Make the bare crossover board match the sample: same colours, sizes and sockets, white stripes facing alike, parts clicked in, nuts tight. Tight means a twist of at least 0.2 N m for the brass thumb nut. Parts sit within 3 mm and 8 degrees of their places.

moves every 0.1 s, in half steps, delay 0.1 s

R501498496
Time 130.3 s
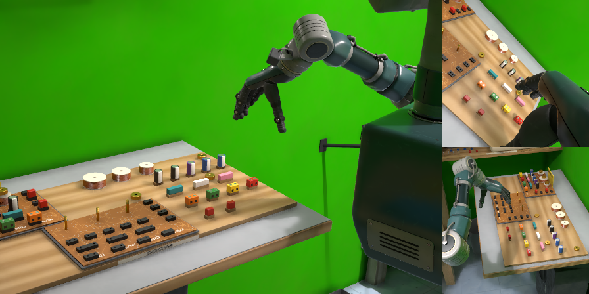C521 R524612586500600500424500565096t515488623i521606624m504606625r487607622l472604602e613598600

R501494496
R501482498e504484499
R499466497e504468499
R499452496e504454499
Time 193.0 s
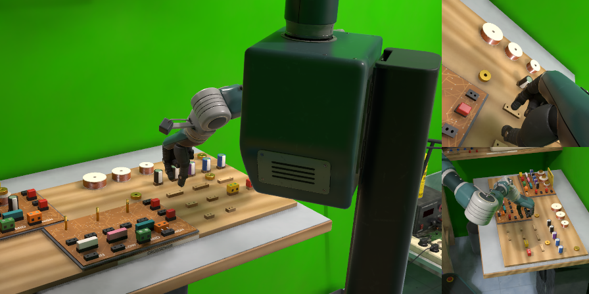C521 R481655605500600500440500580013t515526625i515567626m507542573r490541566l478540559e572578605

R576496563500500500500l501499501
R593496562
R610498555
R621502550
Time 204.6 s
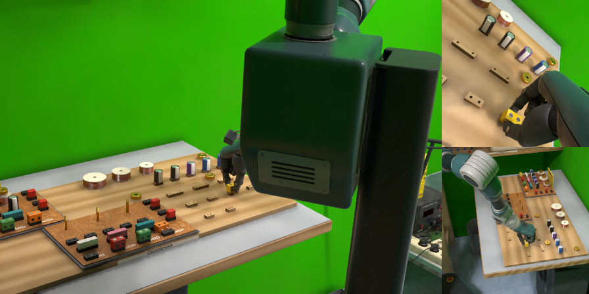C521 R513666620500600501439499579003t515533624i516559626m506543573r490541564l479539558e570546605

R503482497i502482493m500500497r500500497l501501497
R501464498m500500497
R495442496m500500497r500500497
R474434489m500500497r500501497l500500498
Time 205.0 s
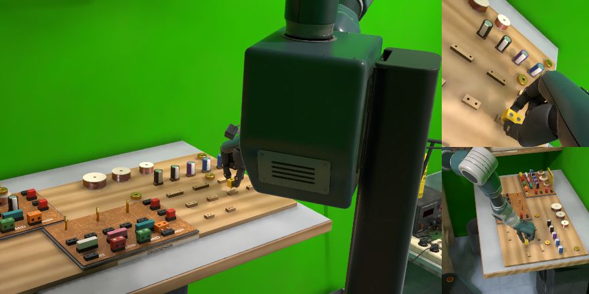C521 R513661620500600501439499579003t515534624i516559626m506544569r490540561l479540555e570543604

R433446474e473472500
R400468459m500500497r500501497l500500498e465516516
R384488450
R389496447t503518494m500500497r500501498l500501498
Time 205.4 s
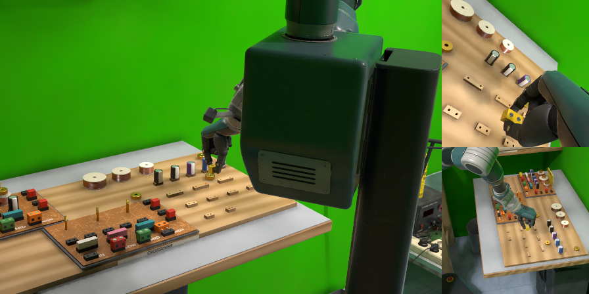C521 R498651614500600501439499579003t515534624i516559626m506544566r490541558l479540553e565537604

R413498451
R438496459
R450494465m500501499r500501499l500501500e537666483
R450496465e517662474
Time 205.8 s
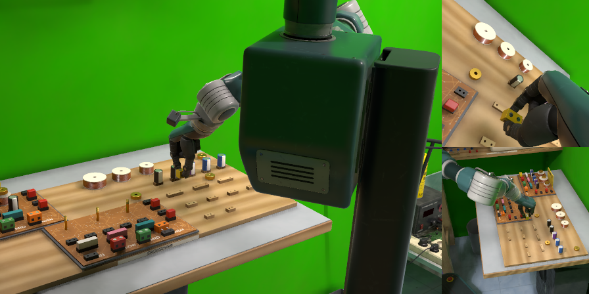C521 R482651605500600500439500579003t515534624i516559626m507544564r490542557l478541551e569564607

R433498449e475666467
R415502426e433666459
R404500408e401646455
R405498398500500500500
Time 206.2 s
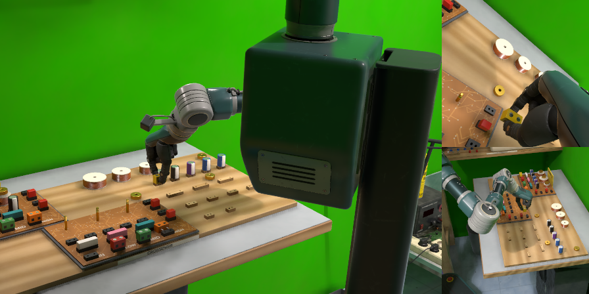C521 R467651594500600500439500579003t515534624i516559626m507545563r490543556l478542551e565599600

R417498387
R431502377
R445502373
R452500371e404550433
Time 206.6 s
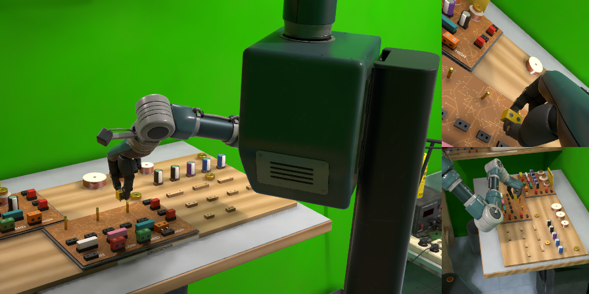C521 R451651571500600500439500579003t515534624i516559626m507545563r490543556l478542551e541621588

R461498367
R472500365500498500500e424544416
R482514381
R489532406
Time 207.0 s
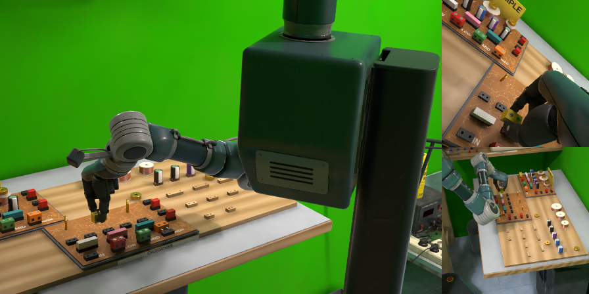C521 R443651544500600500439500579003t515534624i516559626m507545563r490543556l478542551e523631573

R491542443
R495544475
R499532496
hold
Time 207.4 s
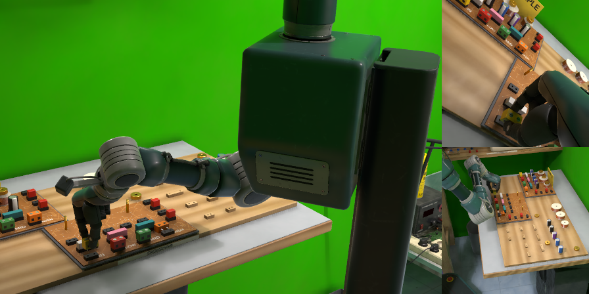C521 R441660534500600501439500579003t515534624i516559626m507545563r490543556l478542551e519636563

hold
hold
R501502496502502501500
R499504496504502501500
R501506496504502501500
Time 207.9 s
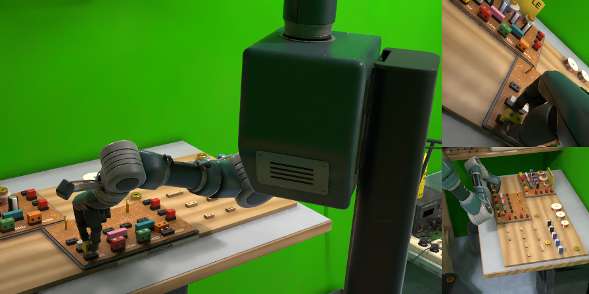C521 R441661534500600501439499579003t515534624i516559626m507545563r490543556l478542551e520636563

R501506498
R503508499
R501508498
R501506498
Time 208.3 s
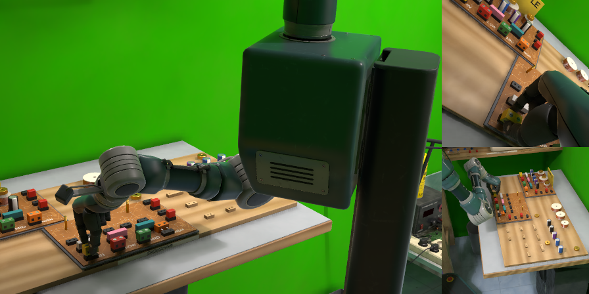C521 R441662534500600502440498580003t515534624i516559626m507545563r490543556l478542551e520637562

hold
hold
hold
R501504498
R501508498
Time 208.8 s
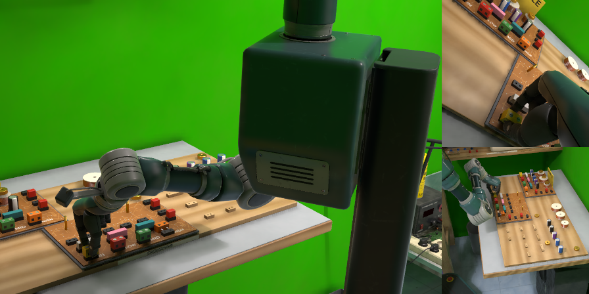C521 R441663534500600502440498580003t515534624i516559626m507545563r490543556l478542551e521637562

R501512498
R503514499
hold
R501512498
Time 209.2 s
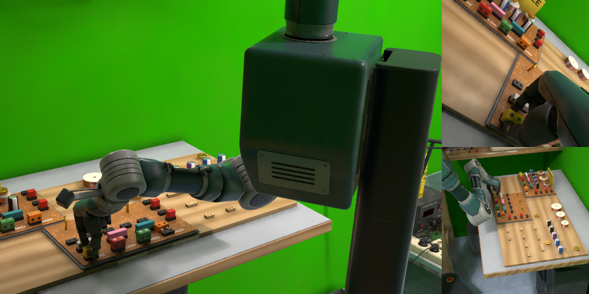C521 R441664534499600502440498580003t515534624i516559625m507545563r490543556l478542551e521637562

hold
hold
R501514498
R501516498
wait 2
R500508500t501509497i501491497
R501500498t500499500i500499500
R501496498i500501500
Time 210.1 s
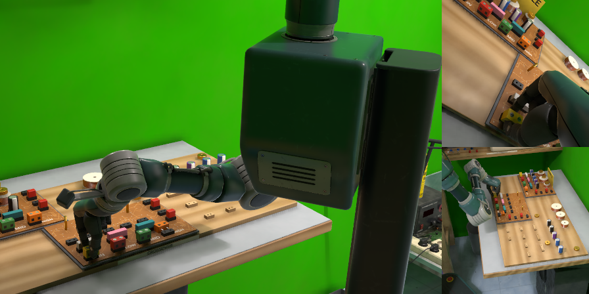C521 R441664534499600502440498580003t515533624i516559625m507545563r490543556l478542551e521637562

R501492498t500499500i500502500
R501480496t500499500i500502500
R501466496502498501500t500498500i499503500e487490508
R508452502502484501500t500495500i499506500m500499504r500500503l501498502e493482529
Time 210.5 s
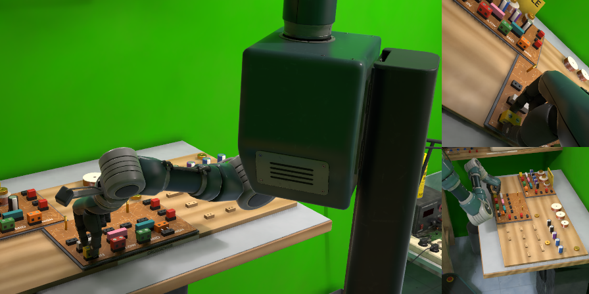C521 R441662534500600502440498580007t515530625i516561626m507545563r490543556l478542551e520637562

R515446513500470500500t500496500r500499504l500499503
R525456525498458499500m500499508r500497505l501498506
R534474530498450499500r500498505
R540490532500446500500m500501504r500500504l500500502
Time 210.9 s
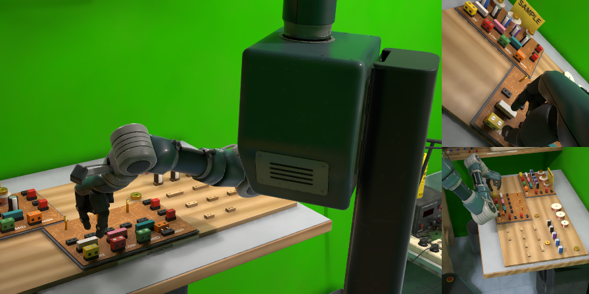C521 R444652537499600502426498567014t515526625i515566626m507544568r490541560l478540554e522632571

R538496531500446500500m500500502r500501503l500500502
R537500529498448499500m500500502r500500502
R535500528498448499500r500500502
R535500528500448500500m499500502l500500501e569416571
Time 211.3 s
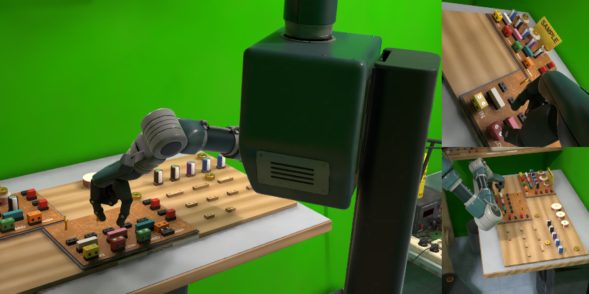C521 R451651544499600502406498535014t515526624i515567626m507543572r490541564l478539558e538623587

R532498529500446500500r500499501e563408565
R532498529499446497500
R532500529499446497500l501500501
R534500530498448499500
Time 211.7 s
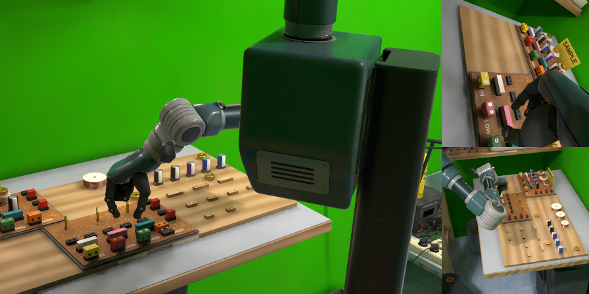C521 R458651550499600501400499497014t515526624i515567626m506543574r490540566l478539559e550606599

R534500532498448499500
R537500535500448500500
R538500538500448500500
R544502540500452500500
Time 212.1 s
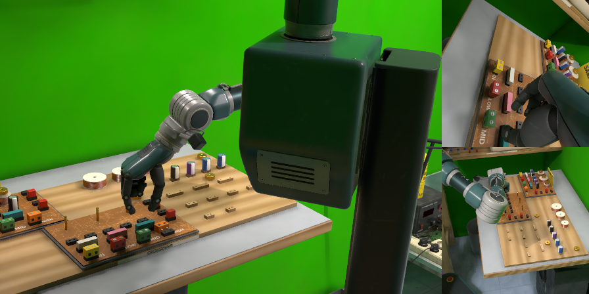C521 R465651557500600501408500461014t515526624i515567626m506543574r490540566l479539560e558589605

R545506538498458499500
R534516526498474499500
R519520513500488500500
R508516502
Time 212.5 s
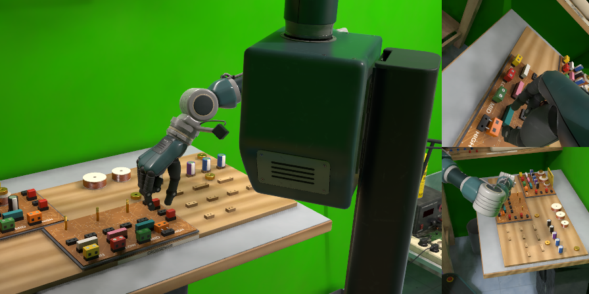C521 R473653565499600500422499437014t515526624i515567626m506543574r490540566l479539560e564578607

R503506497501500498500
hold
hold
R499508496t500498500i500502500
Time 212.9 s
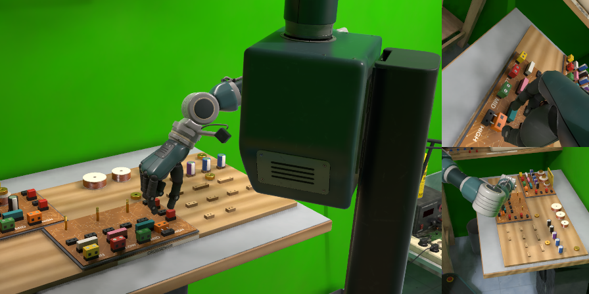C521 R474655565500600500423500436014t515526624i515567626m506543574r490540566l479539560e564579607

R499516496t500494500i500506500
R499524496500498500500
R499526496
R499528496
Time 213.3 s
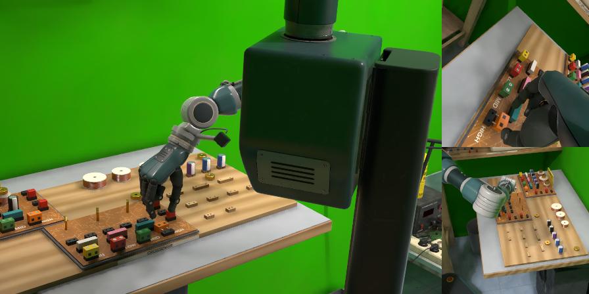C521 R474658565500600500423500436021t514522625i515572626m506543574r490540566l479539560e563581607

R499528497
R501526498
R501522496
hold
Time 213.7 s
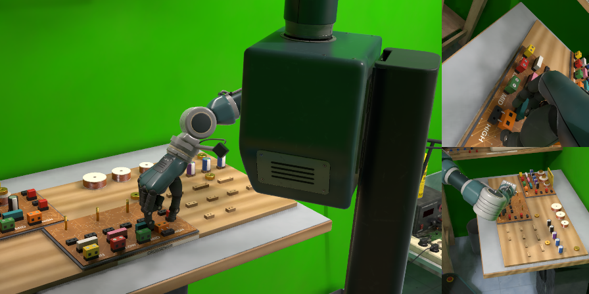C521 R474664565500600500424500435023t514521624i515573626m506543574r490540566l479539560e562584606

hold
hold
Rt501504500i500496500
R501500498t501507500i500494500
Ri500494500
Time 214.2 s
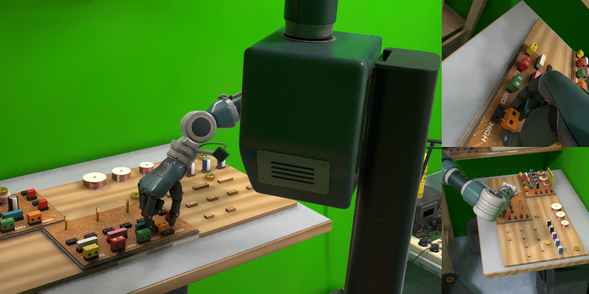C521 R474665565500600500424500435022t515521624i515572626m506543574r490540566l479539560e562585606

R501500496500498500500t500505500i500494500
Rt500504500i500494500
Rt500502499i500496499
Rt501508498i501491497m500500499r500501498l500500499
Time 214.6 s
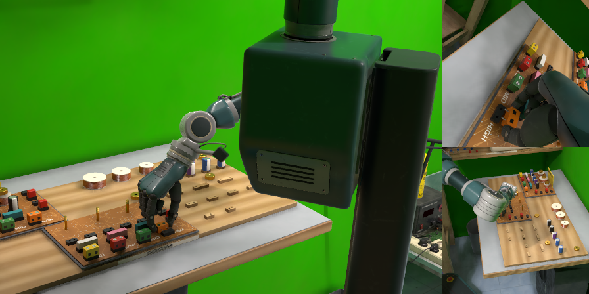C521 R474665565500600500424500435013t515527625i515567626m506543574r490540566l479539560e562585606

Rt501513496i502487495m500500497r500500497l500500497
R501496498t501515496i502486496
R501488496t501515496m500500497r500500497l501500497
R499476496m500500497r500500497l501500498
